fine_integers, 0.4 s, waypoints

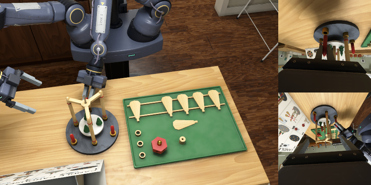R 537 -333 256, 9 70 -70, -99 12 -1, 110. L 470 -171 92, 61 -36 -71, 51 86 0, 13. Base. Camera 1182 -77 1082, -59 10 -80, 17 99 1
53681,-33294,25641,-16322,18437,6743,10956,46992,-17146,9217,6234,22886,-2588,1310,0,0,0

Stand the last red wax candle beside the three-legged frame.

53700,-33312,25612,-16432,18347,6805,10956,47049,-17180,8752,6233,22870,-2619,3,67,-4,-5
